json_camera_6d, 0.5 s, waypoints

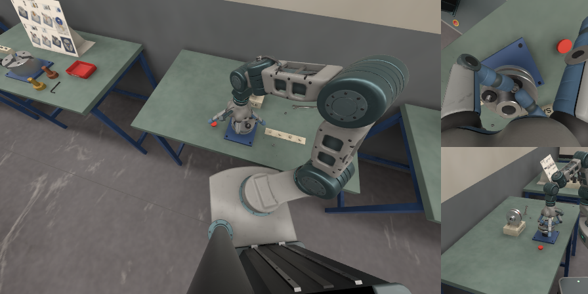R 76 -109 697, 0 42 91, 4 -91 42, 9, tips 0 -14 128, 124 0 138, 0 14 128, -124 0 138. Base. Camera 684, 0 -42 -91
{"arm": {"position": [0.076, -0.109, 0.697], "rotation": [-0.999, -0.035, 0.019, 0.040, -0.907, 0.418], "gripper": 0.009, "thumb": [0.000, -0.014, 0.128], "index": [0.124, 0.000, 0.138], "middle": [0.000, 0.014, 0.128], "ring": [-0.124, 0.000, 0.138]}, "base": [0.000, 0.000, 0.000]}

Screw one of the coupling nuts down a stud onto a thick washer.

{"arm": {"position": [0.076, -0.112, 0.692], "rotation": [-0.624, 0.709, -0.329, -0.782, -0.567, 0.261], "gripper": 0.007, "thumb": [0.000, -0.013, 0.127], "index": [0.124, 0.000, 0.138], "middle": [0.000, 0.013, 0.127], "ring": [-0.124, 0.000, 0.138]}, "base": [0.000, 0.000, 0.000]}
